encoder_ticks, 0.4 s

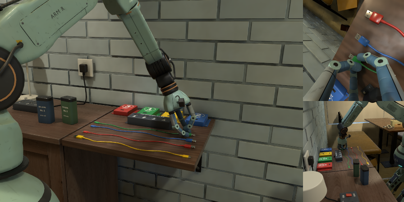R joints 25 40 93 -41 36 -75, 455 -345 819, -4 -47 -88, 10 88 -47, 15, tips 0 11 129, 16 9 147, -14 9 147. Torso joints 230. Base. Camera -418 -411 1159, 94 22 -26, 23 -97 1
2327,2506,3105,1583,2453,1200,15,0,11,129,16,9,147,-14,9,147,230,0,0,2048

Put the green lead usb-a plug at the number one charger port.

2328,2510,3103,1582,2454,1200,0,0,12,127,9,8,147,0,3,145,230,0,0,2048
